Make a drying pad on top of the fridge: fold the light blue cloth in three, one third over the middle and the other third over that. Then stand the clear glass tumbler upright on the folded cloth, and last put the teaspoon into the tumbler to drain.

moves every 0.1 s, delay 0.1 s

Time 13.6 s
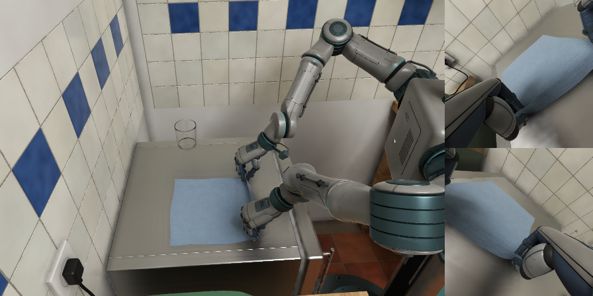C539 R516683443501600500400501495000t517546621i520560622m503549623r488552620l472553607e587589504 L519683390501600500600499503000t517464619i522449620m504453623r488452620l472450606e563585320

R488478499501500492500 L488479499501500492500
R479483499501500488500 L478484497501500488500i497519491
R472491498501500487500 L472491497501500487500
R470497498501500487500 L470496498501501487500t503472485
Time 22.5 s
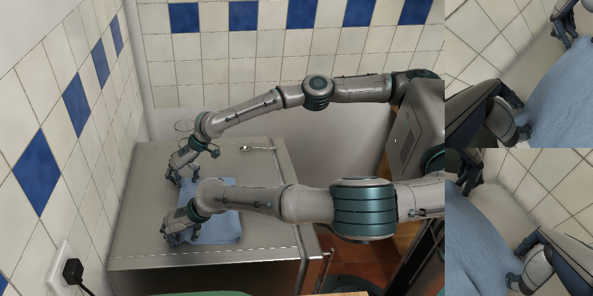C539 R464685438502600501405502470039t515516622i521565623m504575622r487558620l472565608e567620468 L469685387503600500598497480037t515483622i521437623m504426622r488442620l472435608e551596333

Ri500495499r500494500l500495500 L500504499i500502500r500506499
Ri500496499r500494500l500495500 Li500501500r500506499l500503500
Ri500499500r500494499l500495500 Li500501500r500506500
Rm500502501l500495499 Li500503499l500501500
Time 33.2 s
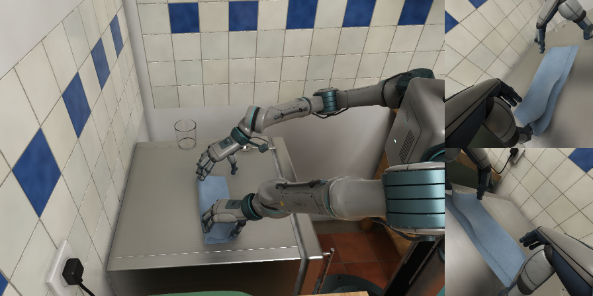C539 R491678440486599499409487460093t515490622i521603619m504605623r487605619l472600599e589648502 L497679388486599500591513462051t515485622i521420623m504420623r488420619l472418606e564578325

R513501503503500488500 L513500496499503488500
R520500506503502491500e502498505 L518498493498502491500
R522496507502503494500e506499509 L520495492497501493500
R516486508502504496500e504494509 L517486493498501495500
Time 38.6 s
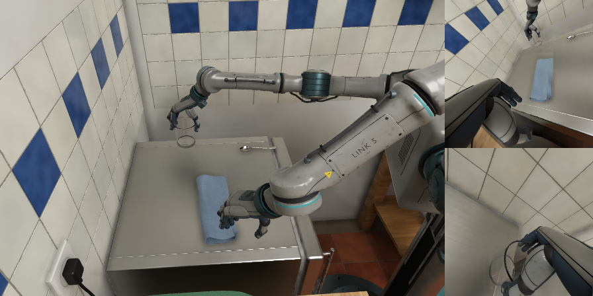C539 R460666490500600500402500518074t515502622i521593622m504589623r487588619l473589604e571622485 L511645363500600500578500437051t515485622i521420623m504420623r488420619l472418606e594546357

R515483464t501524498i499490501
R517491457
R519497452
R520499450e502509501
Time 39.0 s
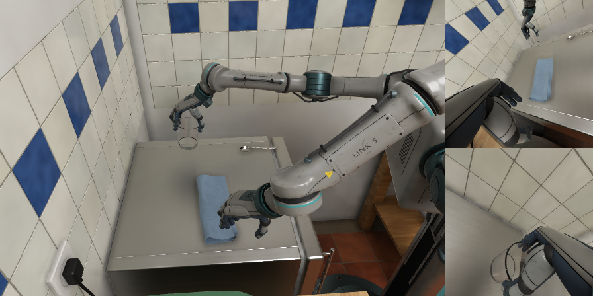C539 R466658476500600500402499518072t515504623i521591622m504590623r487588619l473589604e574626491 L511645363500600500578500437051t515485622i521420623m504420623r488420619l472418606e594546357

R520499451e500509496
R519499451e498507492
R519500452e497505490
R519500451e496504488
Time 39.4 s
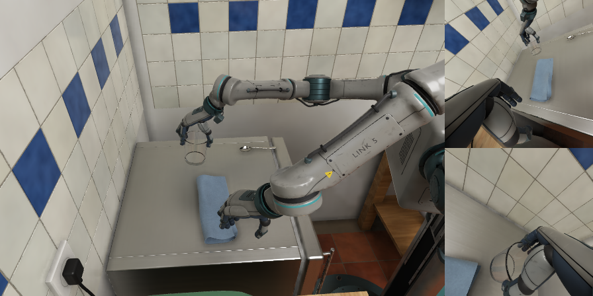C539 R475658452500600500402500518072t515504623i521591622m504590623r487588619l473589604e574631489 L511645363500600500578500437051t515485622i521420623m504420623r488420619l472418606e594546357

R519500452e495504485
R519500451e494502482
R518500453e494501481
R516504460e495503482
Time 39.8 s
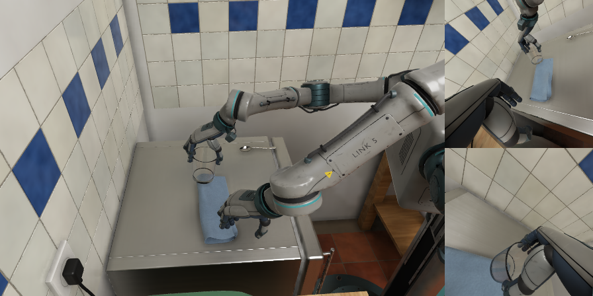C539 R482659433500600500402500518072t515504623i521591622m504590623r487588619l473589604e573632484 L511645363500600500578500437051t515485622i521420623m504420623r488420619l472418606e594546357

R514508466e497505484
R510512475
R507515482
R505512490
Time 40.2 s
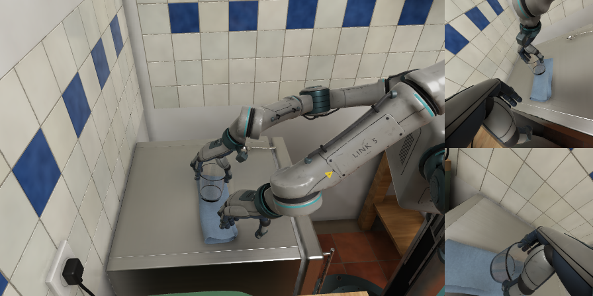C539 R488662418500600500402500518072t515504623i521591622m504591623r487588619l473589604e571634478 L511645363500600500578500437051t515485622i521420623m504420623r488420619l472418606e594546357

R503508494
R501503497
hold
hold
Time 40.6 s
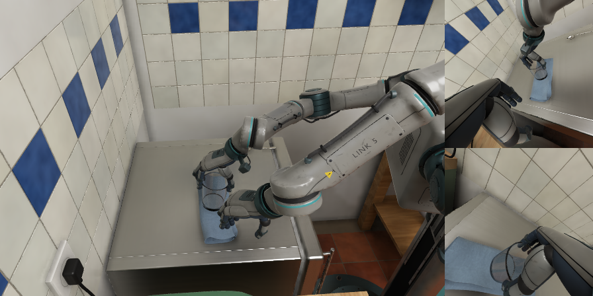C539 R490666415500600500402500517072t515504623i521591622m504591623r487588619l473589604e571635476 L511645363500600500578500437051t515485622i521420623m504420623r488420619l472418606e594546357

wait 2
R500500500
R500503500
R500505500
R500505501
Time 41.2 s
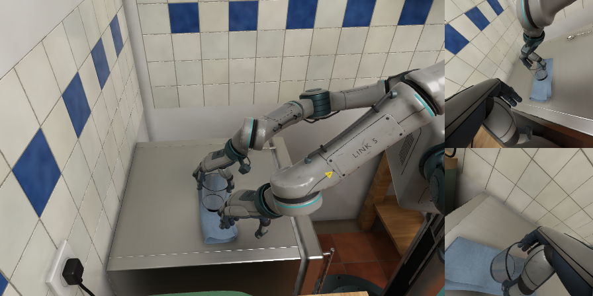C539 R489667415500600500402500517072t515504623i521591622m504590623r487588619l473589604e571635476 L511645363500600500578500437051t515485622i521420623m504420623r488420619l472418606e594546357

R501506501
R500499500
hold
Rt500523498i500491501m500494500
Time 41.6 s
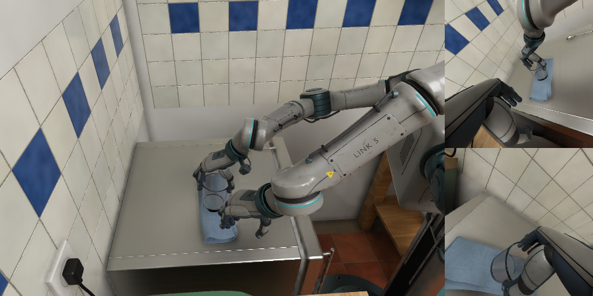C539 R489668415500600500402500518072t515504622i521591622m504591623r487588619l473589604e571635476 L511645363500600500578500437051t515485622i521420623m504420623r488420619l472418606e594546357

hold
hold
hold
R500501500t501517499i500493501m500495500
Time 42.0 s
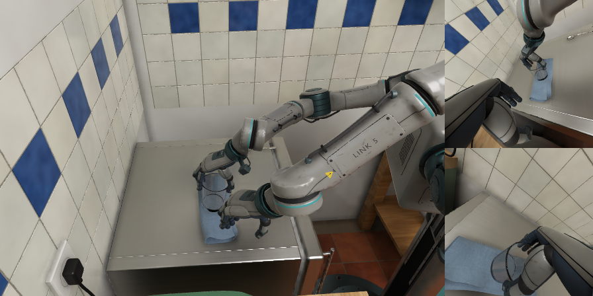C539 R489668415500600500402500518071t514504622i521591622m504591623r487588619l473589604e571635476 L511645363500600500578500437051t515485622i521420623m504420623r488420619l472418606e594546357

Rt500506500i500498500m500498500
Rt500499500i500501500m500501500r500501500l500501500
Rt500497500i500503499m500503500r500504500l500503499
Rt500495500i500505499m500505500r500506500l500505498
Rt500488500i500512497m500512500r500513500l500509496
R500500501t501490500i500509498m500509500r500510500
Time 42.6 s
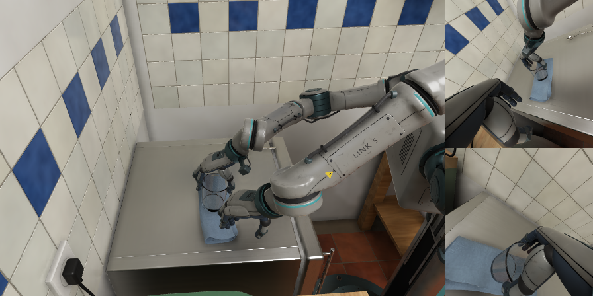C539 R489668415500600500402500517078t514501622i522594622m504594623r487592619l472592603e571635476 L511645363500600500578500437051t515485622i521420623m504420623r488420619l472418606e594546357

Rt501495500i500505499l499505497
Rr500503500
Ri500499501
R500501500
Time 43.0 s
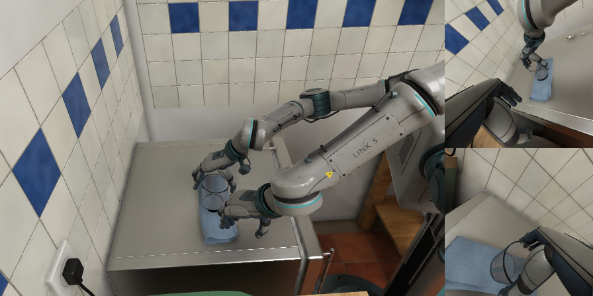C539 R489668415500600500402500517093t515492622i522602619m504602623r487602619l472599600e571635476 L511645363500600500578500437051t515485622i521420623m504420623r488420619l472418606e594546357

hold
R500500500
R500495500
R500489500
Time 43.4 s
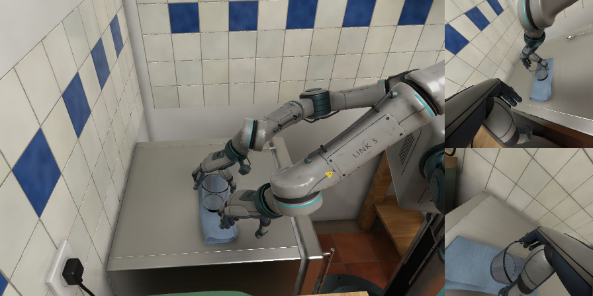C539 R489668415500600500402500518093t515493622i522601620m504602623r487603620l472600600e571635476 L511645363500600500578500437051t515485622i521420623m504420623r488420619l472418606e594546357

R500476499e497490498
R500466499e496487496
R500468500e496487496
R500477500e497490497
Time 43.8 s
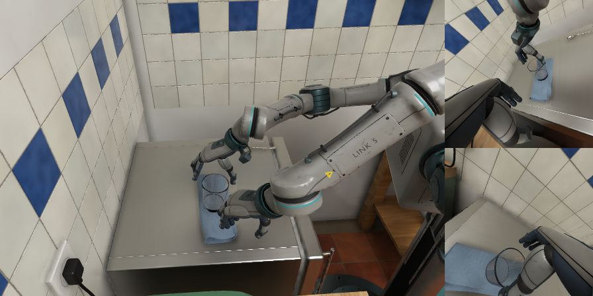C539 R490657415500600500402500518093t515493622i522601620m504602623r487603620l472600600e570631476 L511645363500600500578500437051t515485622i521420623m504420623r488420619l472418606e594546357

R500487500
hold
hold
hold
R500509500t500501500i499499500r500498500l500499501
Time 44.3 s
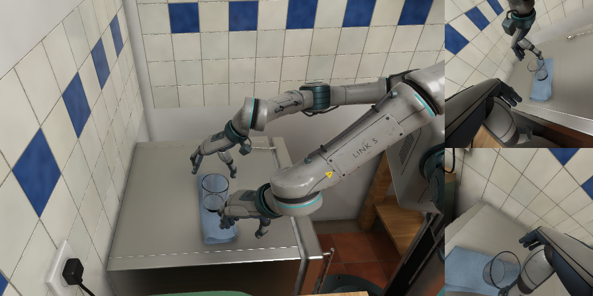C539 R490652415500600500402500518093t515493623i522601620m504602623r487603620l472600600e569628475 L511645363500600500578500437051t515485622i521420623m504420623r488420619l472418606e594546357

R500519500t500509501i499495501m500498500
R500528500t500502500i500499500m500499500e503513502
R500532500t500510501i500496501m500497500e504515502
R500527500t500497499i500501500m500499500e503512501
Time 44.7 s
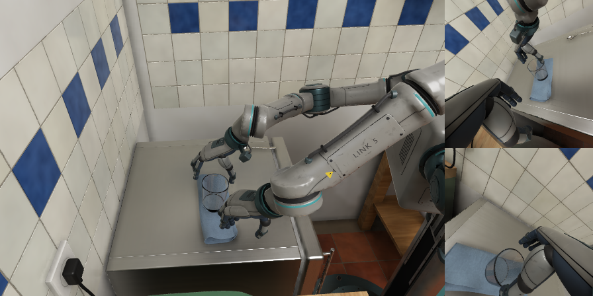C539 R490659415500600500402500517087t515498623i521598620m504601623r487601620l472598600e570631476 L511645363500600500578500437051t515485622i521420623m504420623r488420619l472418606e594546357

R500517500e502507501
R500508500e501504500
R500503500
hold
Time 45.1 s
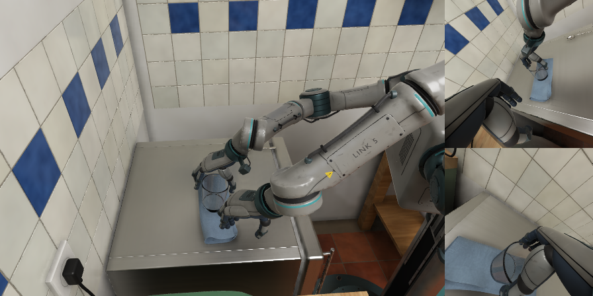C539 R490668415500600500402500517089t515496622i521599620m504600623r487601620l472598600e571635476 L511645363500600500578500437051t515485622i521420623m504420623r488420619l472418606e594546357

hold
Rt500511500i500491502m500489500r500489500l501491504
hold
Rt500511500i500491502m500489500r500489500l501491504
Rt500501500i500493501r500497500
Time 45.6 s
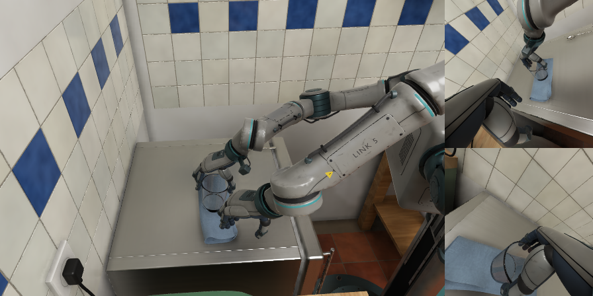C539 R489668415500600500402500517076t515502622i521593622m504592623r487593620l472592603e571635476 L511645363500600500578500437051t515485622i521420623m504420623r488420619l472418606e594546357

Rt500503500i500492501m500500499r500493500l500495502
Rt500513500i500489501m500498500
Rt501524499i500488501m500496500
Rt501526498i499487501m500494500
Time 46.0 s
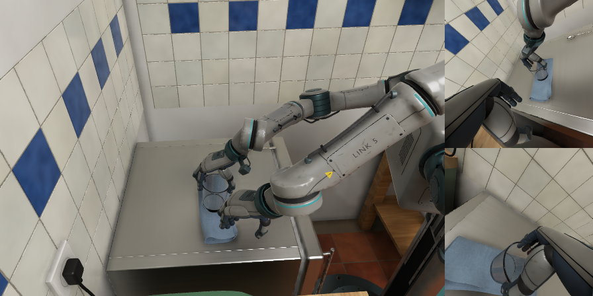C539 R489668415500600500402500518073t515501622i521589623m504590623r487585620l472586605e571635476 L511645363500600500578500437051t515485622i521420623m504420623r488420619l472418606e594546357

Rt502527497i499484500m500493499r500497500l500498501
hold
R500500500t502525497
hold
hold
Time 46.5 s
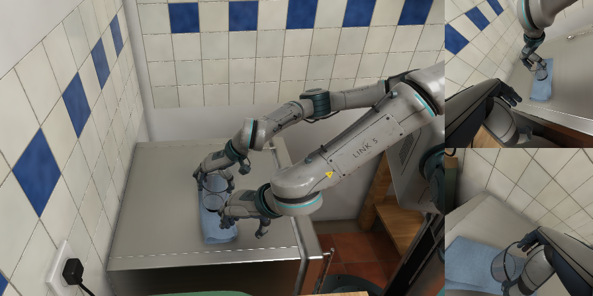C539 R490668415500600500402500517070t516504623i521588622m504589623r487583620l472583606e571635476 L511645363500600500578500437051t515485622i521420623m504420623r488420619l472418606e594546357

R500497500
R500494500
R500493501500500497500t500525497
R500495502499500494500
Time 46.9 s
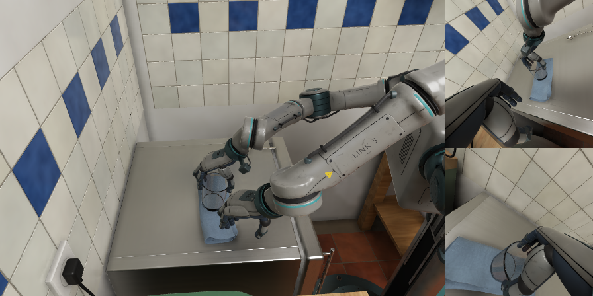C539 R490666415501600500402501518070t516504623i521589622m504589623r487583620l472583606e571635476 L511645363500600500578500437051t515485622i521420623m504420623r488420619l472418606e594546357

R500498501498500493500
R500500501498500494500
R500502500
R500504500500500499500t499524497
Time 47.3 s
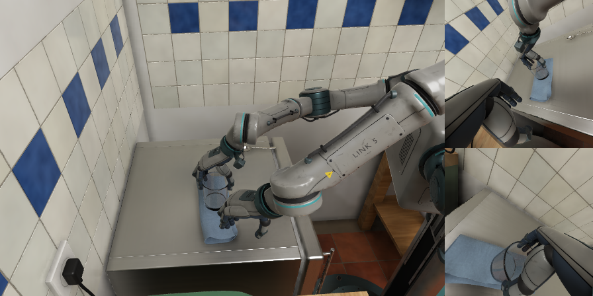C539 R490666415510599498402510517070t516504623i521589622m504589623r487583620l472583606e570633474 L511645363500600500578500437051t515485622i521420623m504420623r488420619l472418606e594546357

hold
R500501500
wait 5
R500501500
R500503500
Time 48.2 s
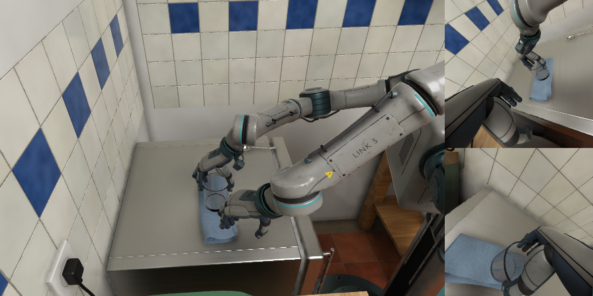C539 R490667415510599498402510517070t515504623i521588622m504589622r487583620l472583606e570633474 L511645363500600500578500437051t515485622i521420623m504420623r488420619l472418606e594546357

R500504500
R500504501
R500506501
R499500500500500500500
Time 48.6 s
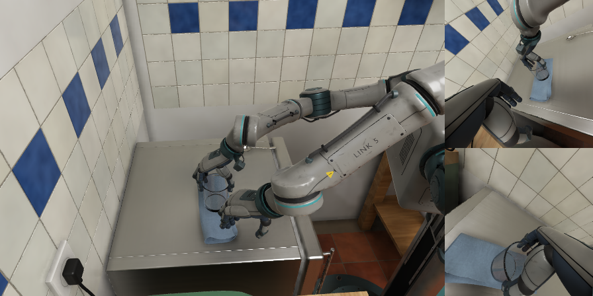C539 R490668415510600498402510517070t515504623i521588622m504589622r487583620l472583606e570633474 L511645363500600500578500437051t515485622i521420623m504420623r488420619l472418606e594546357

R499499500500500499500
hold
hold
hold
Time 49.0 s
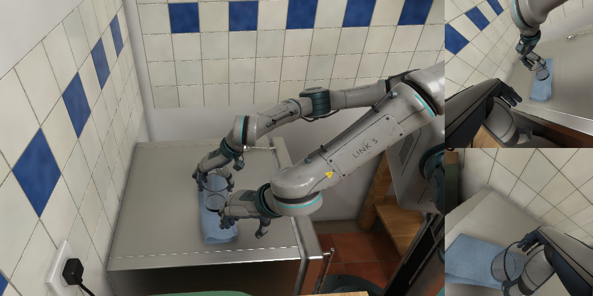C539 R490668415510599498402510517070t515504623i521588622m504589622r487583620l472583606e570633474 L511645363500600500578500437051t515485622i521420623m504420623r488420619l472418606e594546357

hold
Rt499523497i499485500m501493500r501497500
R500502500t499511499i500493500m500497500r501499500
Rt500499500i500501500m500501500r500501500
R500501501t500497500i500502500m500502500r500502500l500502499
Rt500495500i500502500m500504500r500504500l500504499
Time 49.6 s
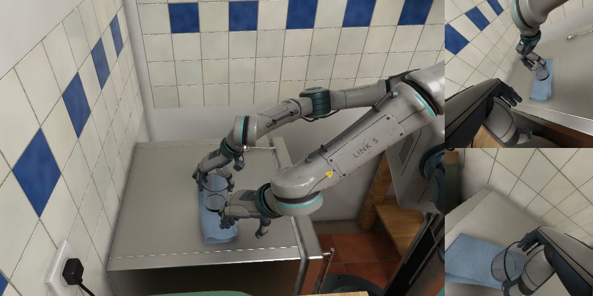C539 R490668415510599498402510517072t515503623i521589622m504590622r487584620l472583606e570633474 L511645363500600500578500437051t515485622i521420623m504420623r488420619l472418606e594546357

Rt500490499i500512498m500511500r500515500l500511496
Rt500488498i500513497m500511500r500516500l500514494
Ri500509497
Rt500498500i500502499m500503500r500506499l499507497
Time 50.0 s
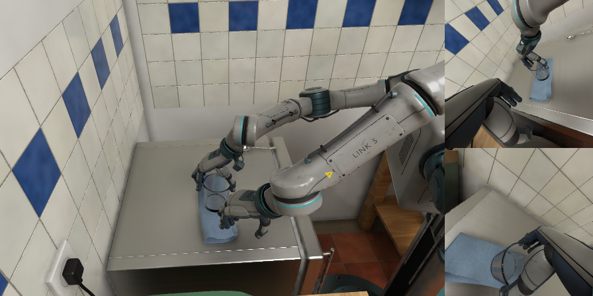C539 R490668416510599498402511517091t515493622i521599620m504599623r487596620l472593603e570633475 L511645363500600500578500437051t515485622i521420623m504420623r488420619l472418606e594546357

Rt500503500l500502499
Rt500504501l500501499
hold
Rl500501500
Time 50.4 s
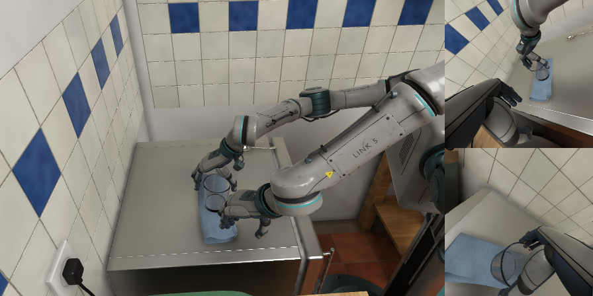C539 R490668416510599498402511517093t515492622i521601619m504602623r487602619l472599600e570633475 L511645363500600500578500437051t515485622i521420623m504420623r488420619l472418606e594546357

R500499500l500499501
R500498500
R500490500500499500500l500501500
R499478500500498501500
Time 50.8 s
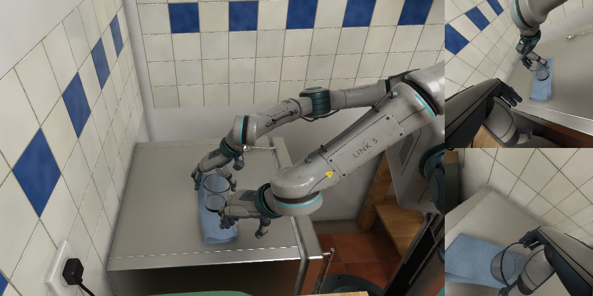C539 R490668416510599498402511517093t515493622i521601619m504602623r487602619l472599600e570633474 L511645363500600500578500437051t515485622i521420623m504420623r488420619l472418606e594546357

R499471500501496503500l500501499e498491501
R501471499501492505500
R502478499501491506500
R502484500501492506500
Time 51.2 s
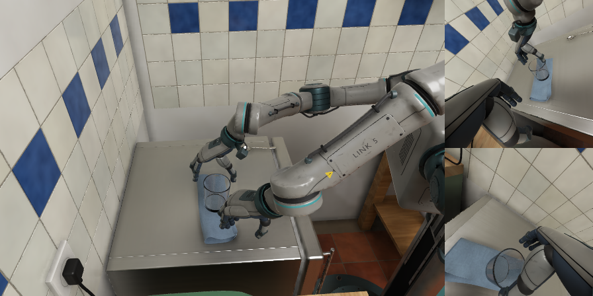C539 R490657415506600499401506511093t515493622i521601619m504602623r487602619l472599599e570629476 L511645363500600500578500437051t515485622i521420623m504420623r488420619l472418606e594546357

R501492501500495504500
hold
R500500500
hold
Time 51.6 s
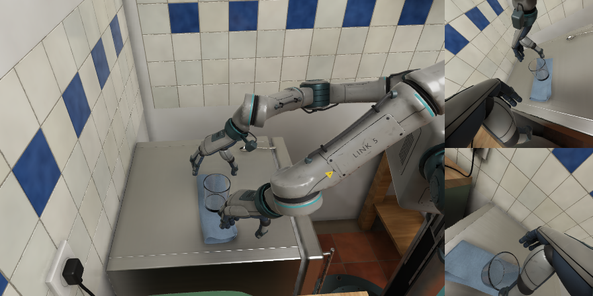C539 R490652416500600500400500503093t515493622i521601619m504602623r487602619l472599599e570628479 L511645363500600500578500437051t515485622i521420623m504420623r488420619l472418606e594546357

Rt500501500i500501500m500498500r500499500l500502500
R501500502500498500500t500512500i500492503m500487500r500487500l500494503
R502500506500495500500
R504500512500490500500t500511500m500487500r500488500l500494503e506507515
R506500518500485500500t500511500i500490502m500488500r500488500l500496502e509509522
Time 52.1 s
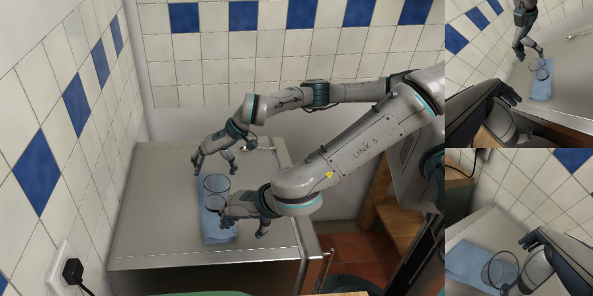C539 R491652417500600500400500497075t515503622i521595622m504591623r487591619l472595602e572630483 L511645363500600500578500437051t515485622i521420623m504420623r488420619l472418606e594546357

R509500525500479500500t500510500i500488501m500488500r500488500l500497502e513510529
R511499531500475499500i500488501m500490500r500489500l500494502e516511531
R512499534499472499500t500506500i500489500m500495500r500495500l500492503e518510531
R512500534499472500500t500505500i500497500m500497500r500497500l500491503e518509528
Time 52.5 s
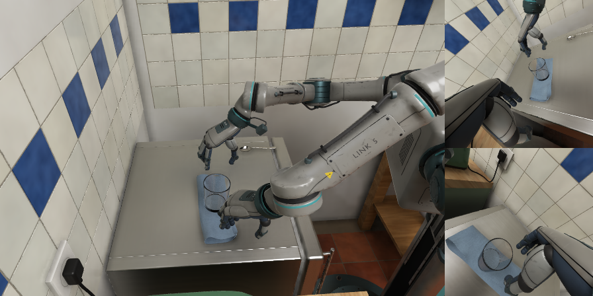C539 R495652429500600501406501465052t515513622i521582623m504578623r487578619l472589604e578634496 L511645363500600500578500437051t515485622i521420623m504420623r488420619l472418606e594546357

R512503535500472500500t500505500i500497500l501493502e518503527
R513507536500471499500t500497500l501493502e518497526
R514511540500471499500t500504499i500494500m500497500e517493525
R514516541500472500500t500501500i500498500m500499500e517500520
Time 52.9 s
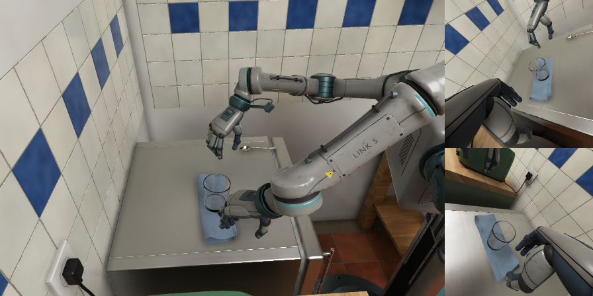C539 R500654442500600500426500433045t515517622i521578623m504576623r487576619l472581607e584634504 L511645363500600500578500437051t515485622i521420623m504420623r488420619l472418606e594546357

R515520543500472500500t500503500m500501500e515500517
R515522543501471499500m500501500
R515522545501471499500m500501500
R515522544501472499500
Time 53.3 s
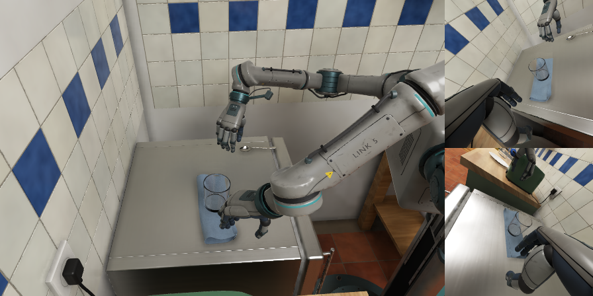C539 R506661460500600501460501408042t515519622i521576623m504576623r487576619l473578607e591634512 L511645363500600500578500437051t515485622i521420623m504420623r488420619l472418606e594546357

R514520539501475499500
R512518535501477499500e499502498
R509513526501483499500e498502497
R506509517501488499500e498501497
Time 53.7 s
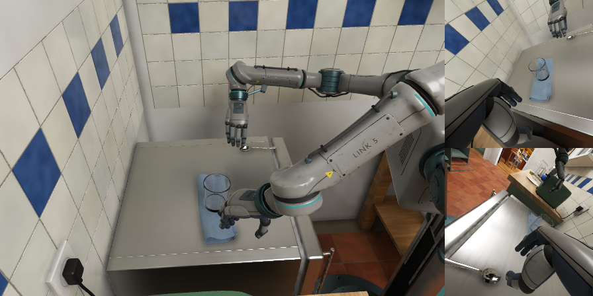C539 R512670477499600501497501400042t515519622i521576623m504576623r487576619l473578607e593635513 L511645363500600500578500437051t515485622i521420623m504420623r488420619l472418606e594546357

R503505509
R501502503501498500500
hold
hold
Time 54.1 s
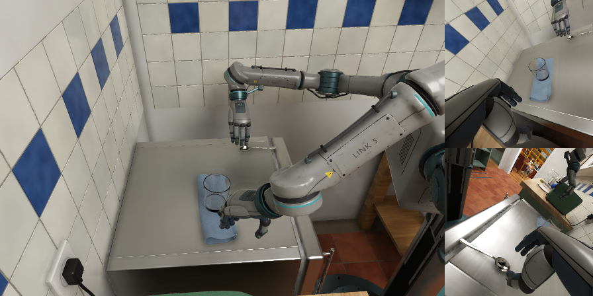C539 R514672482499600502508502400042t515519622i521576623m504576623r487576619l473578607e592635513 L511645363500600500578500437051t515485622i521420623m504420623r488420619l472418606e594546357

R503506500500498499500
R506512501500496499500
R508518502500494500500
R508519502500494500500
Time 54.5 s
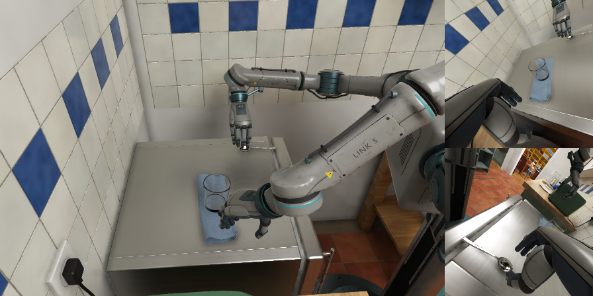C539 R516675482500600502511502401042t515519622i521576623m504576623r487576619l473578607e593636513 L511645363500600500578500437051t515485622i521420623m504420623r488420619l472418606e594546357

R505516501
R502510501
R500504500
hold
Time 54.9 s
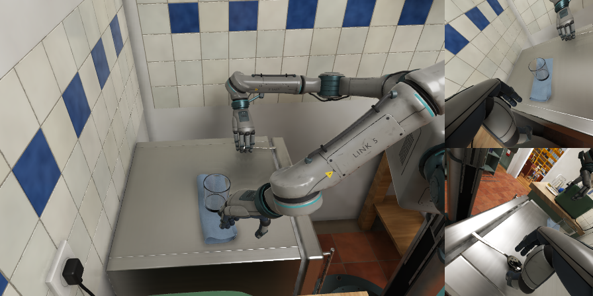C539 R518681483500600502517502401042t515519622i521576623m504576623r487576619l473578607e594638513 L511645363500600500578500437051t515485622i521420623m504420623r488420619l472418606e594546357

hold
hold
R500501500
R500503500
R500504500
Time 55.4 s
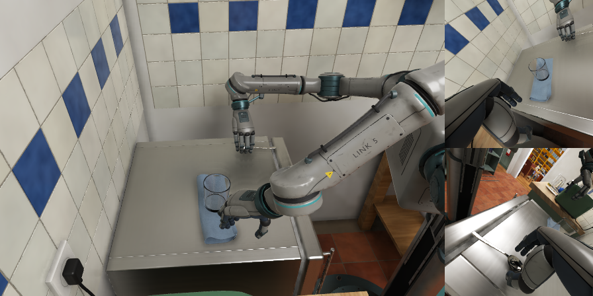C539 R518682483500600502517502401042t515519622i521576623m504576623r487576619l473578607e594638513 L511645363500600500578500437051t515485622i521420623m504420623r488420619l472418606e594546357

R500504500
R500505500
R500505500
R500505500
